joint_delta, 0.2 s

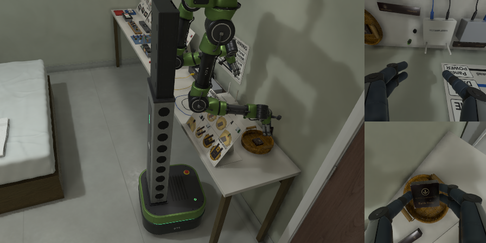R joints 12 -13 100 52 -55 87, 498 -221 172, 42 0 -91, -52 -82 -24, 48, tips 0 -32 145, 12 33 147, -12 33 147. L joints -16 -16 131 -45 -103 -76, 418 222 322, 42 0 -91, -8 100 -4, 69, tips 0 44 145, 12 -43 147, -12 -43 147. Torso joints 843. Base. Camera -386 -1337 1208, 23 75 -62, 97 -23 8

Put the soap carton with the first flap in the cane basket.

R503502498502498497485t500512498i500490498m500490498 L496502499498497502501t500500500i500500500m500500500 B491552459
